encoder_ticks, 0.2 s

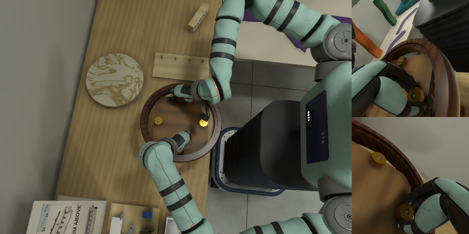R joints 92 49 -84 117 89 -107 143, 482 -95 986, 0 1 -100, 96 -29 0, 23, tips 9 20 104, 20 56 105, 5 55 106. L joints 77 41 -61 82 146 -99 -43, 466 60 987, 1 0 -100, 60 80 0, 25, tips 14 -18 105, 20 -56 105, 6 -56 104. Torso joints 266. Base. Camera 484 191 1841, 1 -25 -97, -99 -11 2
3098,2601,1092,3378,3055,828,3672,23,9,20,104,20,56,105,5,55,106,2928,2519,1355,2985,3704,918,1555,25,14,-18,105,20,-56,105,6,-56,104,266,0,0,2048

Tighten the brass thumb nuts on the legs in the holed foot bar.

3042,2648,1143,3407,2963,945,3442,26,10,18,104,20,58,105,5,56,105,2905,2565,1360,3064,3608,1052,1675,28,14,-17,104,20,-59,105,6,-59,104,266,0,0,2048
